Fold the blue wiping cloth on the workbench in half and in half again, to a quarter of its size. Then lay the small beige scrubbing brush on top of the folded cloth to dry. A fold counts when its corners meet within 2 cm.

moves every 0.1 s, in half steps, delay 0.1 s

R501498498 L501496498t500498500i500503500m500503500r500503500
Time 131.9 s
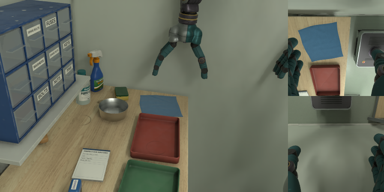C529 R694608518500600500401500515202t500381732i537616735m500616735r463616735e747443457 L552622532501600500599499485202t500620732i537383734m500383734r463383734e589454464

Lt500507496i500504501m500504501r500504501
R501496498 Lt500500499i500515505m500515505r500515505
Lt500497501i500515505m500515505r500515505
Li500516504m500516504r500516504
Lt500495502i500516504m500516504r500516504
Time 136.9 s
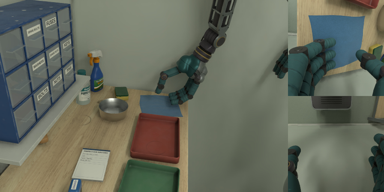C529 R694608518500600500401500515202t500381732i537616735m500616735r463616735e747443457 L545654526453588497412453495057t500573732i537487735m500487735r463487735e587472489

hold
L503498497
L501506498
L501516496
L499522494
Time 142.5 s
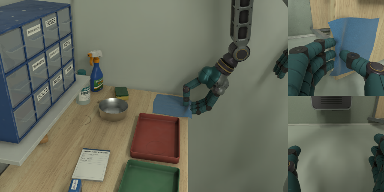C529 R694608518500600500401500515202t500381732i537616735m500616735r463616735e747443457 L570664522453588506413453513007t500523730i537488734m500488734r463488734e591478499

Lt500484496
hold
hold
hold
L498492499500500494500
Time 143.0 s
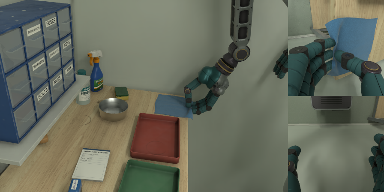C529 R694608518500600500401500515202t500381732i537616735m500616735r463616735e747443457 L570664522453588506413453513000t500510728i537488734m500483736r463488734e591478499

L495486497499500490500
L493484498499500488500
L495486497497500488500
L496486499497500488500
L498486500499500488500
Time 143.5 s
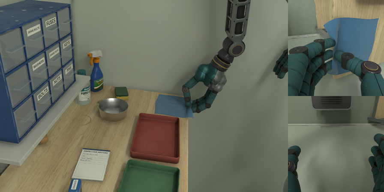C529 R694608518500600500401500515202t500381732i537616735m500616735r463616735e747443457 L569661522461592505409461514000t500509728i537488734m500483736r463488734e590474493

L498486499499500488500
L493488498498500486500
L485488500498498484500
L480490501498498484500
L475490500497500482500
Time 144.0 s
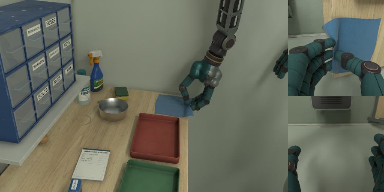C529 R694608518500600499401500515202t500381732i537616735m500616735r463616735e747443457 L567659523473596503405473514000t500509728i537488734m500482736r463488734e588469487

L472490503497500482500
L470490504497500482500
L472490503497500482500
L473490501499500482500
L476490502499500482500
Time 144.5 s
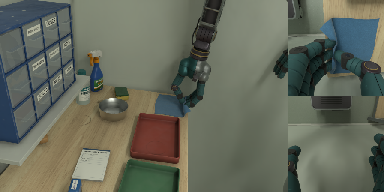C529 R694608518500600500401500515202t500381732i537616735m500616735r463616735e747443457 L560658524488599500402488515000t500509728i537488734m500482736r463488734e578470478

L477492500499500482500
L484494500500500485500
L491496498502500491500
hold
L503496497
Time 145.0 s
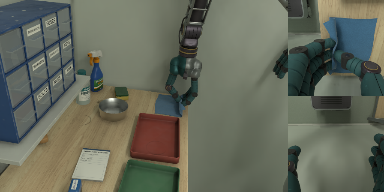C529 R694608518500600500401500515202t500381732i537616735m500616735r463616735e747443457 L556657525500600500401500515000t500509728i537488734m500482736r463488734e566474468

R503498497 L503496497500500500500
hold
hold
hold
hold
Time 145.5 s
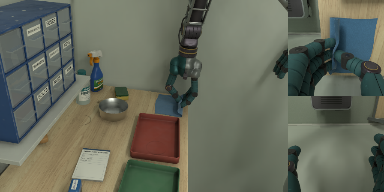C529 R694608518500600500401500515202t500381732i537616735m500616735r463616735e747443457 L556657525500600499401500515000t500509728i537488734m500482736r463488734e566474468

L500496498
L482498501
L461500502
L452502504
L452504504
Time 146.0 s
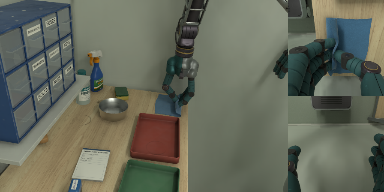C529 R695608518500600500401500515202t500381732i537616735m500616735r463616735e747443457 L551657525500600499401500515000t500509728i537488734m500482736r463488734e564475467

L458502505
L462502504
L468502504
L470502504
L482498503
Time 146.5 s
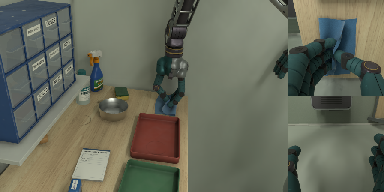C529 R694608518500600500401500515202t500381732i537616735m500616735r463616735e747443457 L541659527500600499401501515000t500509728i537488734m500482736r463488734e559480466

L494496500
hold
hold
L501496498500500502500
hold
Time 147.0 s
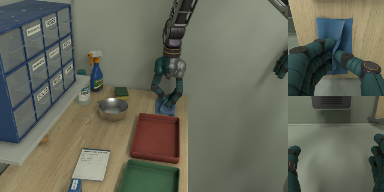C529 R695608518500600500401500515202t500381732i537616735m500616735r463616735e747443457 L539659527500600499401500515000t500509728i537488734m500482736r463488734e559481466

hold
Lt500514502
Lt500518504
Lt500518504
Lt500519504
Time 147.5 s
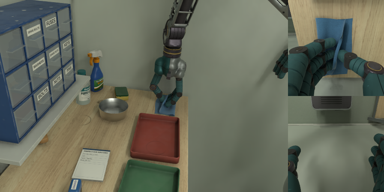C529 R694608518500600500401500515202t500381732i537616735m500616735r463616735e747443457 L539659527499600499401499515006t500521730i537488734m500487735r463488734e559481466

Lt500518503
Lt500518502
Lt500517501
Lt500516500
Lt500516499
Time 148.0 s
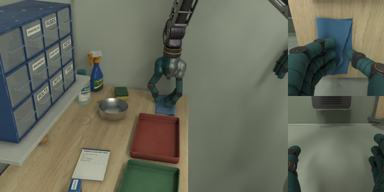C529 R694608518500600500401500515202t500381732i537616735m500616735r463616735e747443457 L539659527499600499401499515031t500547734i537488734m500487735r463488734e559481466

Lt500516499
Lt500516498
Lt500514498
hold
L491500496
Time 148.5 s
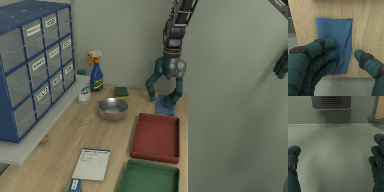C529 R694608518500600500401500515202t500381732i537616735m500616735r463616735e747443457 L539659527499600499401499515054t500569732i537488734m500487735r463488734e559481466

L479504497t500502500
L476504502
L480502511
L488498519
L492496525
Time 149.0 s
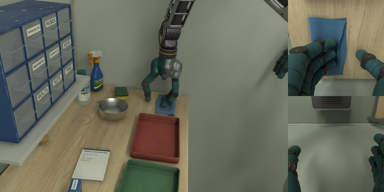C529 R694608518500600500401500515202t500381732i537616735m500616735r463616735e747443457 L534661529500600499401500515057t500573732i537488734m500487735r463488734e557484466

L496496526
L496498524
L497498513
hold
hold
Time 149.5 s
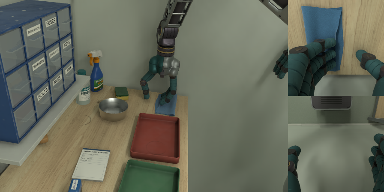C529 R694608518500600500401500515202t500381732i537616735m500616735r463616735e747443457 L532661535500600499401500515057t500573732i537488734m500487735r463488734e556487469

hold
L503478497502502501500
L505462497502506501500
L511462493503514503500
L515480488503522505500
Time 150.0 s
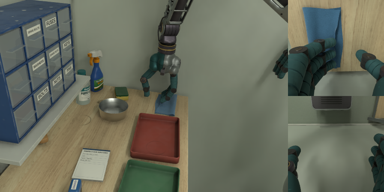C529 R694608518500600499401500515202t500381732i537616735m500616735r463616735e747443457 L533657534498600501402498518057t500573732i537488734m500487735r463488734e557484467

L517490487504530507500
L517492485502532508500
L517490485502534508500
L519490485504532507500
L517490485504530507500
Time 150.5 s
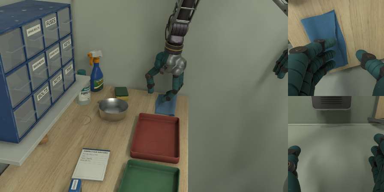C529 R694608518500600499401500515202t500381732i537616735m500616735r463616735e747443457 L536655531492600505411491544057t500573732i537488734m500487735r463488734e561478465

L515490488502528508500
L514492488501522506500
L510492491501516504500
L504494493500508502500
L503496497
